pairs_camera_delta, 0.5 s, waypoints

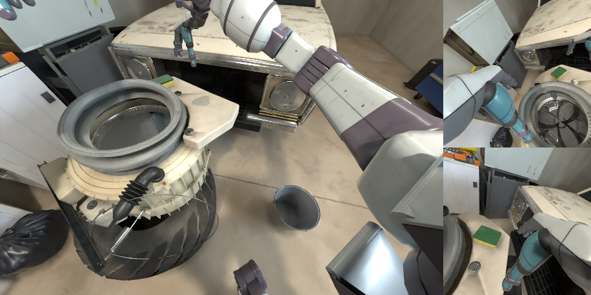R -164 -408 667, -14 70 70, -61 -62 49, 119, tips 21 -14 152, 30 130 154, 6 130 155. L -384 -270 270, 0 62 78, 52 67 -53, 119, tips 21 13 152, 30 -130 154, 6 -130 154. Head -32 52. Camera 1221, 0 -62 -78

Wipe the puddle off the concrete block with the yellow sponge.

R: position x=-130 y=+6 z=-34 rotation rx=+7.0 ry=+3.1 rz=-8.4 thumb thumb_x=+0 thumb_y=+0 thumb_z=+0 | L: position x=+0 y=+0 z=+0 rotation rx=+0.0 ry=+0.0 rz=+0.0 | head pan=+0.1 tilt=-0.1
